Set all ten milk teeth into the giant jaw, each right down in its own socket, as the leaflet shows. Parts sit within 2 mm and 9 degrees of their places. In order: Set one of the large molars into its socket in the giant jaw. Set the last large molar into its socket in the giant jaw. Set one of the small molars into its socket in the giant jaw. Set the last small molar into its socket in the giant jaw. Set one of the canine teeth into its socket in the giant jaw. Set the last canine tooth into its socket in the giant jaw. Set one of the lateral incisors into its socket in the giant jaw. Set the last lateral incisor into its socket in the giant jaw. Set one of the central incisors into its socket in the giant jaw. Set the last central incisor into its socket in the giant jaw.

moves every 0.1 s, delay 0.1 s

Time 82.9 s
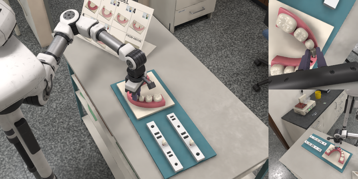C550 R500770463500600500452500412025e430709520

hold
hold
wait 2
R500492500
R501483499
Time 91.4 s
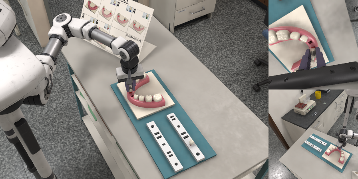C550 R493766472501600500403501478016e420716524

R500507500
R500506500
R500506500
R500506500
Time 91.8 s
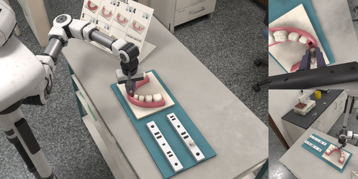C550 R493769472501600500403501478016e420718524

R500505500
R500503500
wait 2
R500502500500500501520
R500500500
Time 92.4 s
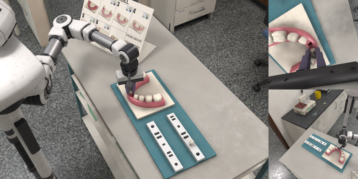C550 R493770472501600500403501478016e420718524

hold
hold
hold
hold
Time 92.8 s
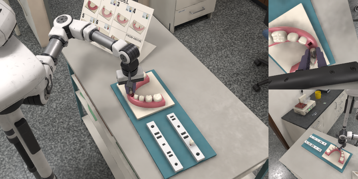C550 R493770472500600500403500478026e421718524

hold
R500491500
R501482499
R505477495
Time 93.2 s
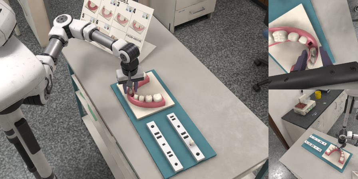C550 R493768472500600500403500478036e421718524

R511479489500499500500
R522486477500498500500
R531493467500497500500
R538498460500496500500
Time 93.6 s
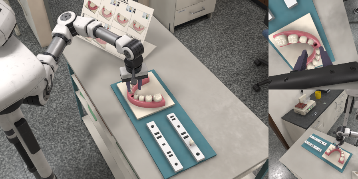C550 R499761465500600500403500476036e427713522

R540499459500496500500e552496476
R541500459500496499500e552499472
R541501459500495499500
R541501459500495500500
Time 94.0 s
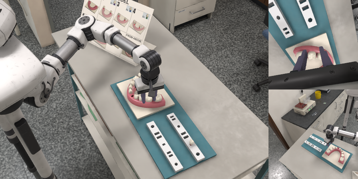C550 R515760449500600501404500470036e448711512

R541501459500495500500
R541502459500495499500
R540504459500495499500
R540506459500496499500
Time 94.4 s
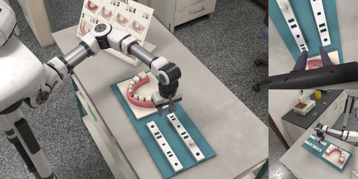C550 R531761433500600501407500464036e466710498

R540508459500496499500
R539508460500496499500
R537508463500496499500
R531506470
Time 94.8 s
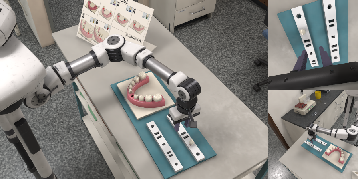C550 R547764416499600501409500458036e480711480

R524505477
R514504487
R507502494
hold
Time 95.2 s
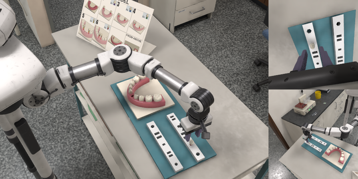C550 R555766408500600501410500457036e486712466

hold
R500500500500499500500
hold
hold
R500507500
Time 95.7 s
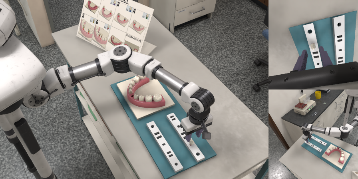C550 R556766408500600501410500456036e487712465

R500514500
R500519500
R501518500
R500516500
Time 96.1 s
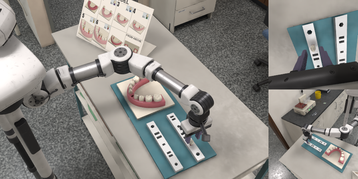C550 R556770408500600501410500456036e487714466

R500512500
R500507500
hold
hold
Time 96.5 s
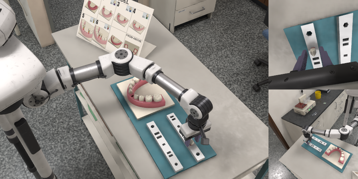C550 R556775408500600501410500456036e487717466

R500500500500500500478
hold
hold
hold
hold
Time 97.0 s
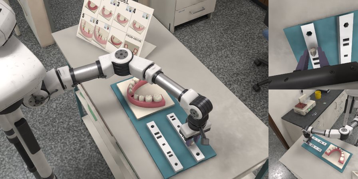C550 R556775408500600501410500456019e487717466

hold
hold
R500500500500500500497
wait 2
R500492500
R500483500
R500472500
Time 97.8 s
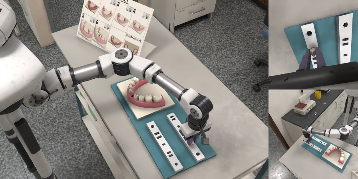C550 R556773408500600501410500456016e487717466

R499467501
R495466506500499500500
R488470513500498500500
R476479525500497500500
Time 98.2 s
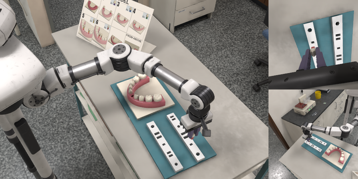C550 R555761409500600501410500456016e486711466

R465488535500496500500
R458496542500495500500e470499554
R456498543500495501500
R456499543500495501500
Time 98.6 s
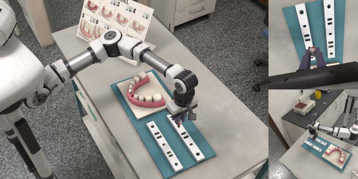C550 R541756423501600501413501451016e477707482

R456499543500495501500
R455499543500495501500
R455498543500495501500
R455498543500495501500
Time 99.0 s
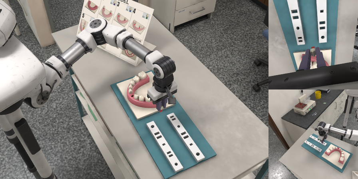C550 R523756440501600501417501445016e462707501

R455498544500495501500
R456498543500495501500
R458498542500495501500
R464502535
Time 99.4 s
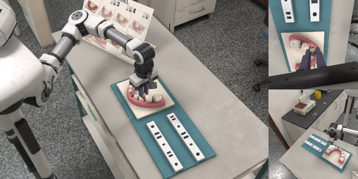C550 R506755457501600501421501439016e441706515

R471508528e463513516
R483516516500500500500e478515510
R493522507
R499518502
